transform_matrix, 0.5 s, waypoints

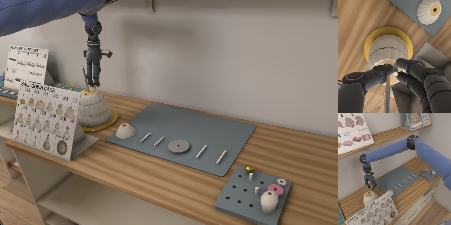R 810 -37 226, -14 11 -99, -86 -50 6, 4, tips 0 -14 177, 15 11 178, -15 15 178. Base. Camera -149 -1113 788, 72 49 -49, 52 -85 -10
matrix: 0.491 -0.861 -0.136 0.810 -0.857 -0.505 0.106 -0.037 -0.160 0.064 -0.985 0.226; gripper: 0.004; thumb: 0.000 -0.014 0.177; index: 0.015 0.011 0.178; middle: -0.015 0.015 0.178
base: 0.000 0.000 0.000

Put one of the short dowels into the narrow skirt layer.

matrix: 0.492 -0.861 -0.129 0.815 -0.857 -0.505 0.105 -0.019 -0.156 0.058 -0.986 0.224; gripper: 0.002; thumb: 0.000 -0.012 0.176; middle: -0.015 0.013 0.178
